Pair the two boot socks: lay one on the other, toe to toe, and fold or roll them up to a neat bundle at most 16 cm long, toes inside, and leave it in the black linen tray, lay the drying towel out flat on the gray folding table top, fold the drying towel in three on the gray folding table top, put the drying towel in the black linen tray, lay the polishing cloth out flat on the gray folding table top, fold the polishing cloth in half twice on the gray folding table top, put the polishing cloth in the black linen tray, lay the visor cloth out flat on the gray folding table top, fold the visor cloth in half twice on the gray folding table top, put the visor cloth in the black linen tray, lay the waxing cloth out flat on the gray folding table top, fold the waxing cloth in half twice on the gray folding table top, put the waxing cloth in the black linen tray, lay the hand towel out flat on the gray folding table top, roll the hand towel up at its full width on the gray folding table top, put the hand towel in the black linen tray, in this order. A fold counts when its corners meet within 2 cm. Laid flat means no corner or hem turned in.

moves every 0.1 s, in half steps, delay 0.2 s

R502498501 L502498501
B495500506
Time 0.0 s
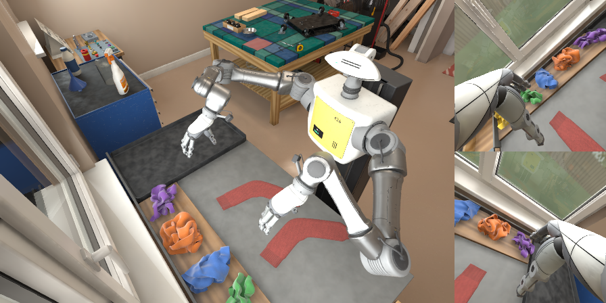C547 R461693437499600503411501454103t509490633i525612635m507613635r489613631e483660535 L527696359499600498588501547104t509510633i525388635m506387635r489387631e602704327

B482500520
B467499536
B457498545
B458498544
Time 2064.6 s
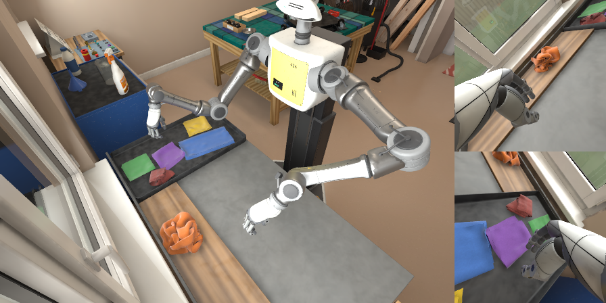C547 R394738519507597524461525411039t514523634i525578635m506579635r489579632e471719541 L511724368499600499596502529030t515472635i524426636m506426635r489426632e620645380

R510516475492504504500t501508498i500497499m500498499e512516521
R510516475492504504500t500500501i500500501m500499500e513516524
R509516477490504503500t500503500i500499500m500499500e510514524
R509518480490504503500t500509498i500494499m500497499e509514526
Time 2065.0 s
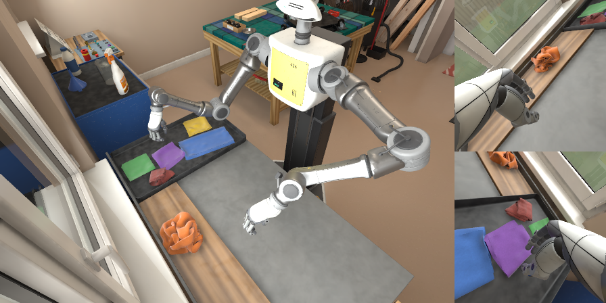C547 R396741514506598520459520411029t515528634i525574635m506574635r489574632e473723545 L512723369499600499596502529030t515472635i524426636m506426635r489426632e620645380

R509518480490504503500t500499500i500499500m500501500e509514529
R508520481490504503500e509514529
R504522483490504503500m500502501e508512527
R503522485492504504500
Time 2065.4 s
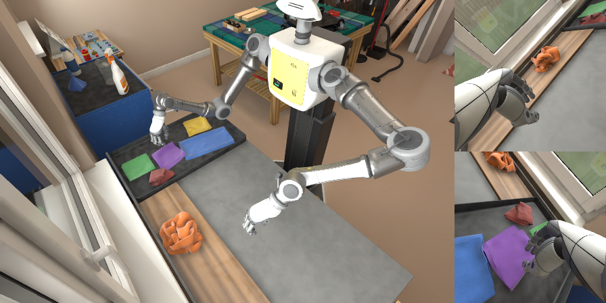C547 R398744508504599514456514411020t516535633i525570635m506572634r489574632e476726551 L511723369499600499596502529030t515472635i524426636m506426635r489426632e620645380

R506522485492504504500i500501500
R508522486492504504500e514512512
R508524486492506504500e510510524
R508526489492506504500
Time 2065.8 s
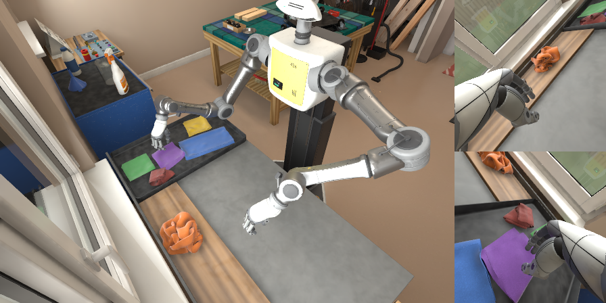C547 R399749504502600509453508412029t515528634i525573636m506574635r489574632e479729554 L511723369499600499596502529030t515472635i524426636m506426635r489426632e620645380

R505528489492506504500
R503528492492506504500e514512515
R502528497e504508529
R502528501496502502500
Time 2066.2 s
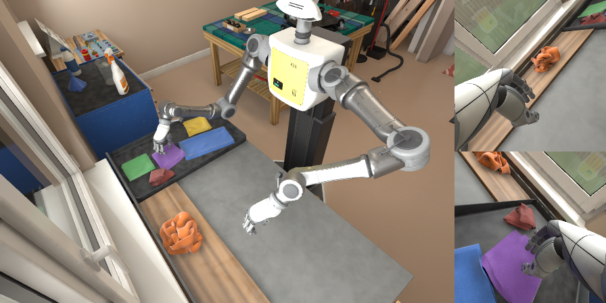C547 R400755501499600503449503414029t515528634i525574636m506574635r489574632e482731557 L511723369499600499596502529030t515472635i524426636m506426635r489426632e620645380

R500524503
R500518503
hold
R503502502
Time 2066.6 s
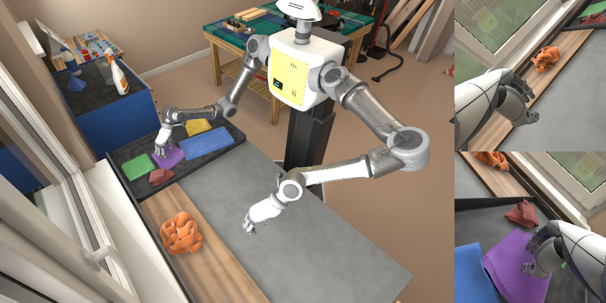C547 R400761500498600501447500415029t515528634i525574636m506574635r489574632e484733562 L511723369499600499596502529030t515472635i524426636m506426635r489426632e620646380

hold
hold
hold
R499500502
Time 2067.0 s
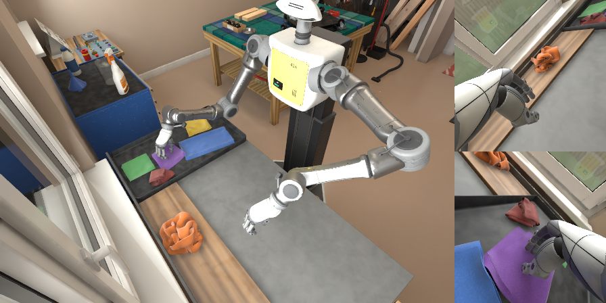C547 R400762500498600501447499415029t515528634i525574636m506574635r489574632e484733562 L512723369499600499596502529030t515472635i524426636m506426635r489426632e620646380

R499502502
R500502503
hold
R502502501
hold
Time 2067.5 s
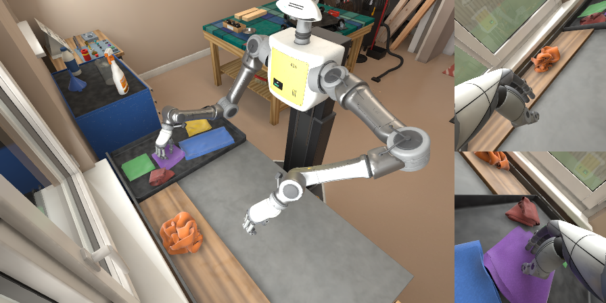C547 R400763500498600501447499415029t515528634i525574636m506574635r489574632e484733562 L511724369499600499596502529030t515472635i524426636m506426635r489426632e620646380

R500502503
R500504503
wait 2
R499502504t500499500
R496502509500504500500
R491502513500508500500
R490502515500508500500
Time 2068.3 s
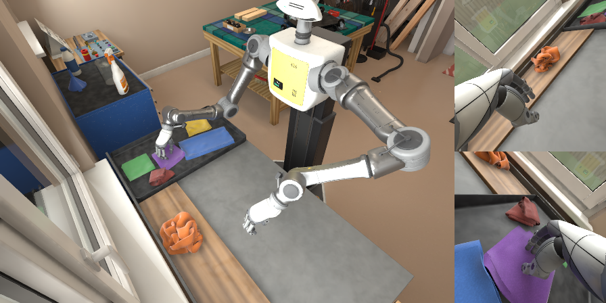C547 R400763500498600501447499415029t515528634i525574635m506574635r489574632e484733562 L512724369499600499596502529030t515472635i524426636m506426635r489426632e620646380

R490502515500508500500
R490502515500508500500i501500500
R490502515500508500500
R490502515500506500500
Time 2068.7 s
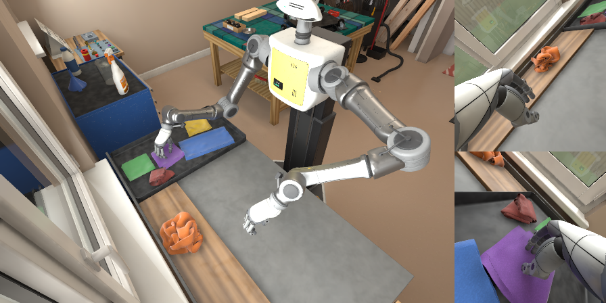C547 R398763502498600501443500418029t515528634i525574635m506574635r489574632e484733562 L512723368499600499596502529030t515472635i524426636m506426635r489426632e620646380

R490502515500506500500
R490502515500508500500
R490502515500508500500i499500500
R490502515502508501500
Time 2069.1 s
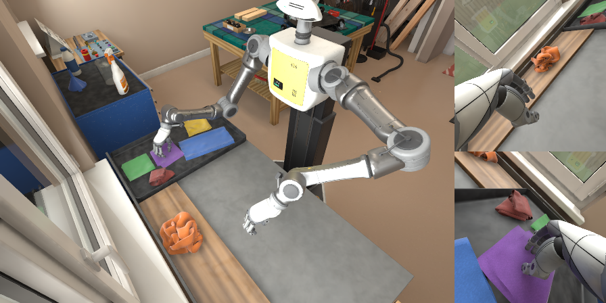C547 R396763504499600501439500421029t515528634i526573635m506574635r489574632e484733562 L512723368499600499596502529030t515472635i524426636m506426635r489426632e620646380

R490500515502508501500i499501500m501500500
R490502515500508500500
R492502511500506500500t500499501
hold
